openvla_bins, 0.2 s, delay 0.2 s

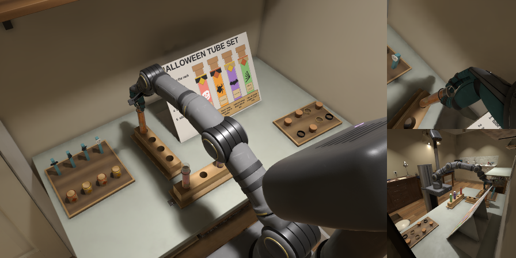R -187 -81 1124, 0 68 74, -58 -60 55, 19, tips 13 23 104, 20 54 105, 6 54 105. Base. Camera 960, 0 -67 -74

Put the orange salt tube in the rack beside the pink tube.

153 143 110 128 99 99 13 128 128 128 128 128 128 128 128 128 128 128 128
